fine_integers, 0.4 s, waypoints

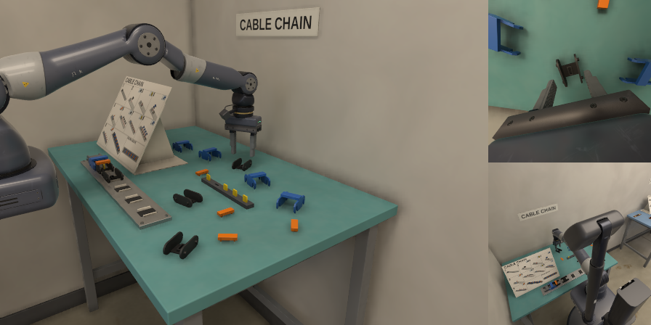R 733 -4 58, 0 0 -100, -47 88 0, 57. Base. Camera 64 -901 414, 57 75 -33, 80 -60 1
73322,-398,5829,7637,-30435,13,5685,0,0,0

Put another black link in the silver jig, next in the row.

72972,-251,2108,7502,-30458,15,5685,19,-11,0
